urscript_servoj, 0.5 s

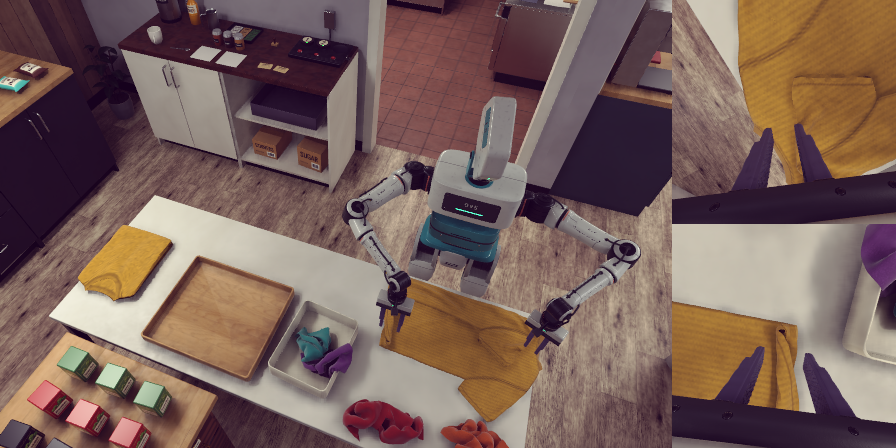R joints 93 32 -107 89 85 -70 59, 536 -162 97, 14 -1 -99, 0 -100 1, 58. L joints 98 69 -112 108 87 -72 16, 434 355 102, 6 -2 -100, -38 -92 -1, 32. Torso joints 402. Base. Camera 1392 -43 1721, -59 -23 -77, -36 93 -1
servoj([1.6202, 0.5612, -1.8719, 1.5591, 1.4870, -1.2242, 1.0231]) # right
rq_move(140) # right
servoj([1.7076, 1.2052, -1.9521, 1.8799, 1.5148, -1.2581, 0.2860]) # left
rq_move(192) # left
set_torso([0.402])
set_base([0.000, 0.000, 0.0000])

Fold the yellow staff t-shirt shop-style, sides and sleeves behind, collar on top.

servoj([1.6247, 0.5630, -1.8687, 1.5597, 1.4919, -1.2288, 1.0201]) # right
servoj([1.7359, 0.9463, -1.9102, 1.6683, 1.5684, -1.2004, 0.4253]) # left
rq_move(166) # left
set_torso([0.399])
set_base([0.000, 0.000, -0.0002])
